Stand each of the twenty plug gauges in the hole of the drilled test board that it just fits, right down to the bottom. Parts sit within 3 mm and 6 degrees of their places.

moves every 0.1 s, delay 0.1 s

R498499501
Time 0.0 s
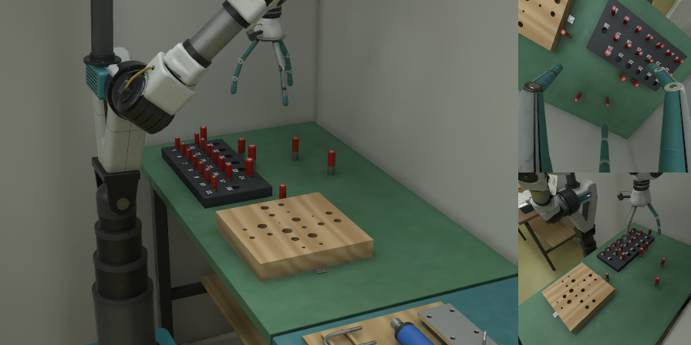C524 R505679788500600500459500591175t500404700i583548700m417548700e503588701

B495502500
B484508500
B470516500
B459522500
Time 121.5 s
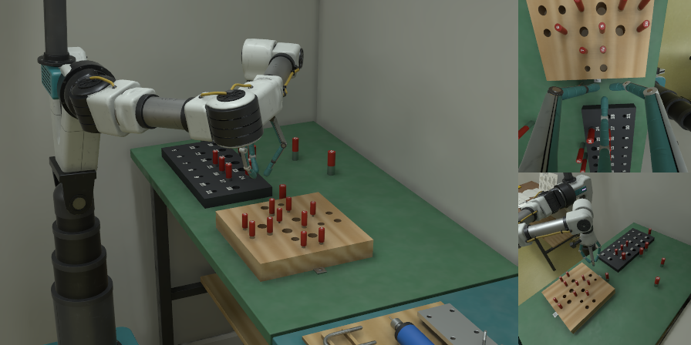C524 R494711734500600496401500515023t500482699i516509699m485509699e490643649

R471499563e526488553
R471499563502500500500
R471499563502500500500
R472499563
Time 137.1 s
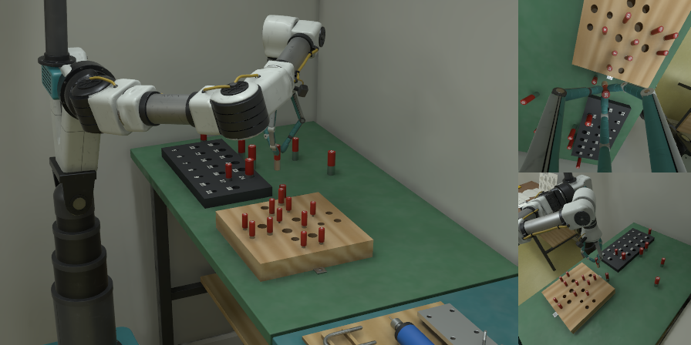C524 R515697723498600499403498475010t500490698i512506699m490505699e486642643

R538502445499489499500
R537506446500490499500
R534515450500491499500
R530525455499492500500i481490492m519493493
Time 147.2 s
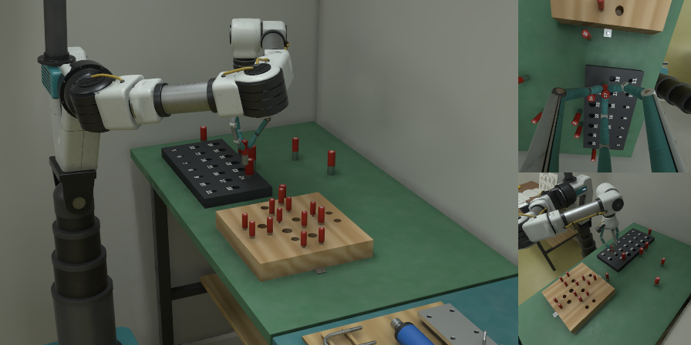C524 R495705753499600500400499502011t500490698i511506698m489506699e498640667

R547498454499500500500
R547498454e484506463
R547498454e484505467
R548498454e485505471
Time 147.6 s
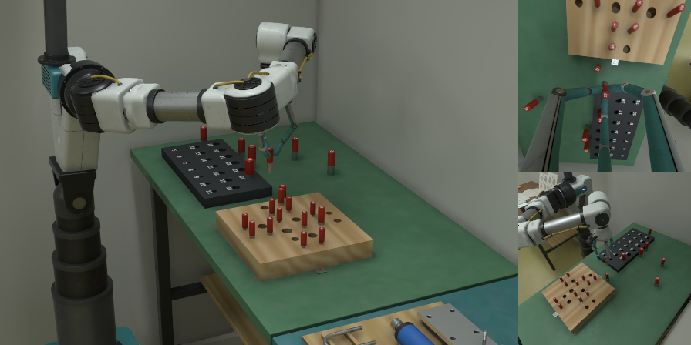C524 R512704738498600499400498502011t500490698i511506698m489506699e492643654

R547499454499500500500e486505474
R547500454
R547501455
R546504456499500499500t500511496i481489492m519491492
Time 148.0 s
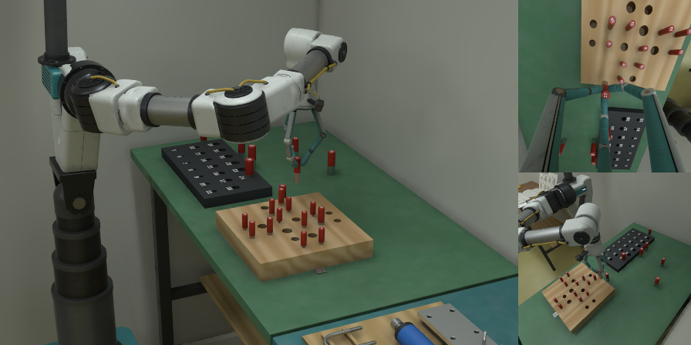C524 R526705724497600499400497501011t500490698i511506698m489506699e488644646

R543509458
R534515466
R525519475
R513519487499500500500
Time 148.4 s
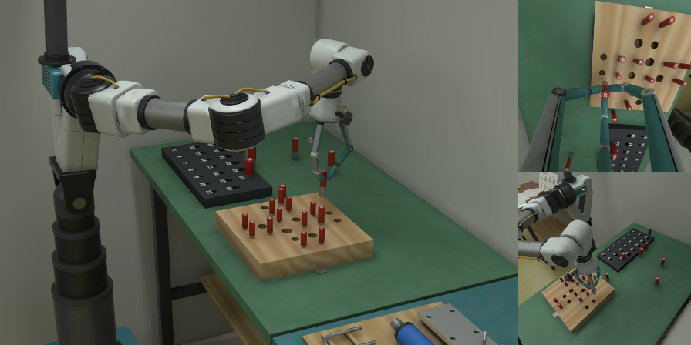C524 R539709712498600499400498502011t500490698i511506698m489506699e486647643

R505516495
hold
R499503500
R498500500500500499500
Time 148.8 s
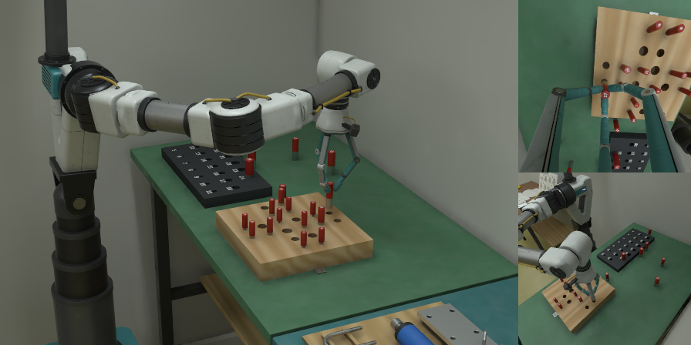C524 R541714710497600498400497502011t500490698i511506698m489506699e487648643

hold
hold
hold
R499501501
R499503501501500499500
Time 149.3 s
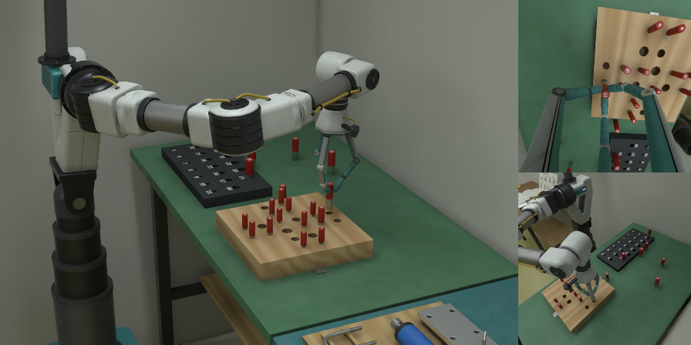C524 R541714710498600498400498502011t500490698i511506698m489506699e486648643

R499505500
R499505500
R499505500
R499504501
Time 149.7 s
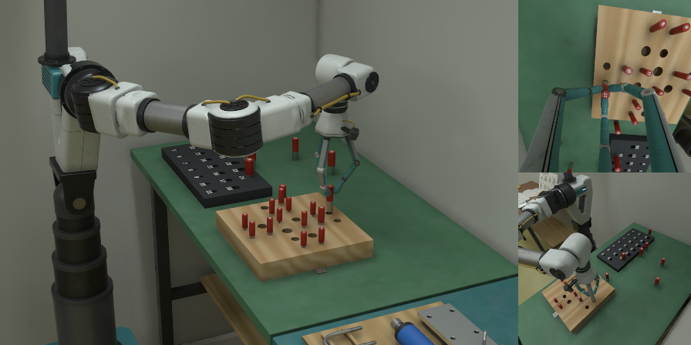C524 R541716710499600499400499502011t500490698i511506698m489506699e486649642

R499504501
R498503501
hold
hold
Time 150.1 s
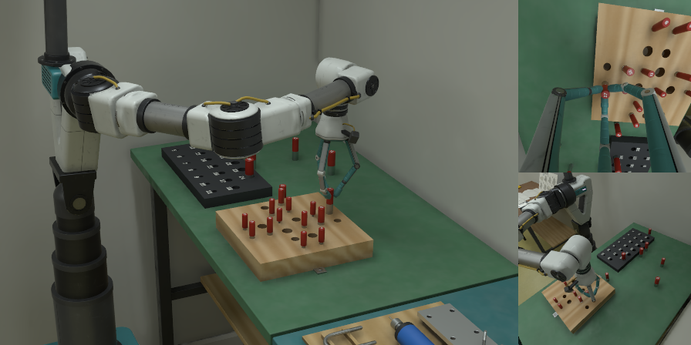C524 R541718710499600499400499502011t500490698i511506698m489506699e486650642

hold
hold
R499502501
R499506501
R499509500
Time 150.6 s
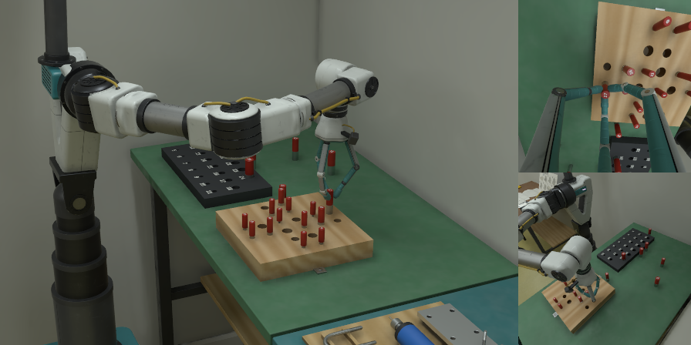C524 R541720710499600499400499502011t500490698i511506698m489506699e486650642

R499509500
R498507500i481490492m520491492
R498505501
hold
